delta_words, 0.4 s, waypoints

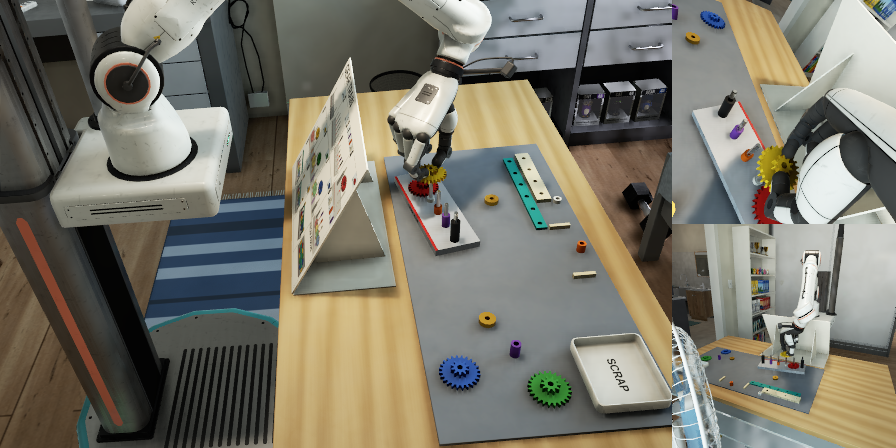R 133 749 1079, 0 100 -1, -68 -1 -73, 11, tips 24 43 154, 25 86 156, 9 64 90, -15 60 80, -31 59 72. Base. Camera 842, -5 63 78, 100 7 0

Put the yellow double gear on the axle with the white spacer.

R right 2 down 8 tipnear 1 cw 1 tipleft 1 close 11t501504499i501495498m500499500r500500500l501500500 B500500500
